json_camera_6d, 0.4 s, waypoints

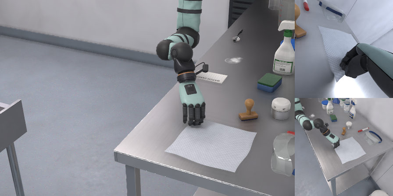R 168 78 1567, 3 88 47, 25 44 -86, 0, tips 14 52 118, 21 55 124, 5 53 122, -11 53 122, -30 54 109. Base. Camera 861, -2 -87 -50
{"arm": {"position": [0.168, 0.078, 1.567], "rotation": [0.967, -0.147, 0.208, 0.252, 0.443, -0.860], "gripper": 0.000, "thumb": [0.014, 0.052, 0.118], "index": [0.021, 0.055, 0.124], "middle": [0.005, 0.053, 0.122], "ring": [-0.011, 0.053, 0.122], "little": [-0.030, 0.054, 0.109]}, "base": [0.000, 0.000, 0.000]}

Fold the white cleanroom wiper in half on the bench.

{"arm": {"position": [0.169, 0.067, 1.557], "rotation": [0.967, -0.148, 0.209, 0.253, 0.450, -0.856], "gripper": 0.000, "thumb": [0.015, 0.043, 0.124], "index": [0.021, 0.055, 0.125], "middle": [0.005, 0.053, 0.125], "ring": [-0.010, 0.047, 0.122], "little": [-0.029, 0.049, 0.109]}, "base": [0.000, 0.000, 0.000]}
